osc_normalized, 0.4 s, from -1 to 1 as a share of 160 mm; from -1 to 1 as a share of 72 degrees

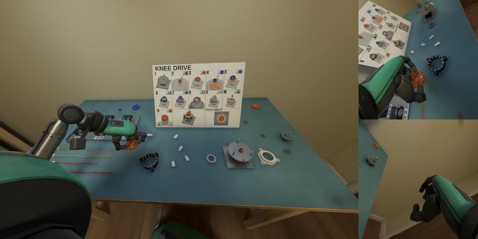R 454 -438 132, 61 -34 -71, 79 22 57, 22, tips 17 21 107, 17 73 108, 6 44 75, -10 40 66, -22 39 59. L 317 323 63, 0 0 -100, -72 70 0, 25, tips 16 -20 107, 17 -74 108, 6 -45 63, -10 -43 56, -22 -42 51. Base. Head 22 36. Camera 136 33 450, 67 30 -68, 37 -93 -5

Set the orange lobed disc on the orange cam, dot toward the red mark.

[0.000, 0.000, 0.000, 0.000, 0.000, 0.000, 0.54, 0.000, 0.000, 0.000, 0.000, 0.000, 0.000, 0.000, 0.000, 0.000, 0.000, 0.000, 0.000, 0.000, 0.000, 0.000, 0.246, -0.527, 0.094, 0.005, -0.002, -0.183, 0.80, 0.000, 0.000, 0.000, 0.000, 0.000, 0.000, 0.000, 0.000, 0.000, 0.000, 0.000, 0.000, 0.000, 0.000, 0.000, 0.000, 0.000, 0.000, 0.000, 0.000]
